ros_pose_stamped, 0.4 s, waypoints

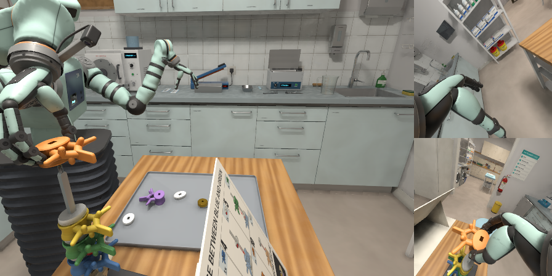R 269 -668 1177, 36 -20 -91, -49 -87 -1, 38, tips 12 13 104, 17 64 105, 3 64 105. L 535 167 1108, 0 0 -100, -100 0 0, 81, tips 13 10 103, 18 -89 104, 3 -90 105. Base. Camera 417 -988 1305, 17 91 -37, 98 -19 -1
right_pose: {position: {x: 0.2693, y: -0.6678, z: 1.1770}, orientation: {x: 0.946, y: -0.248, z: 0.204, w: 0.050}}
right_gripper: {position: 0.0385}
right_thumb: {thumb_x: 0.0119, thumb_y: 0.0129, thumb_z: 0.1042}
right_index: {index_x: 0.0173, index_y: 0.0636, index_z: 0.1051}
right_middle: {middle_x: 0.0033, middle_y: 0.0643, middle_z: 0.1049}
left_pose: {position: {x: 0.5352, y: 0.1666, z: 1.1084}, orientation: {x: -0.707, y: 0.707, z: 0.002, w: 0.000}}
left_gripper: {position: 0.0806}
left_thumb: {thumb_x: 0.0128, thumb_y: 0.0103, thumb_z: 0.1033}
left_index: {index_x: 0.0178, index_y: -0.0890, index_z: 0.1043}
left_middle: {middle_x: 0.0034, middle_y: -0.0895, middle_z: 0.1052}
base: {forward: 0.0000, left: 0.0000, turn_left: 0.000}

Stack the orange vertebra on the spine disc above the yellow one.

right_pose: {position: {x: 0.2694, y: -0.6675, z: 1.1723}, orientation: {x: 0.946, y: -0.248, z: 0.205, w: 0.050}}
right_gripper: {position: 0.0239}
right_thumb: {thumb_x: 0.0127, thumb_y: 0.0277, thumb_z: 0.1015}
right_index: {index_x: 0.0169, index_y: 0.0544, index_z: 0.1034}
right_middle: {middle_x: 0.0035, middle_y: 0.0592, middle_z: 0.1039}
left_pose: {position: {x: 0.5353, y: 0.1665, z: 1.1084}, orientation: {x: -0.707, y: 0.707, z: 0.002, w: 0.000}}
base: {forward: 0.0001, left: 0.0001, turn_left: 0.000}
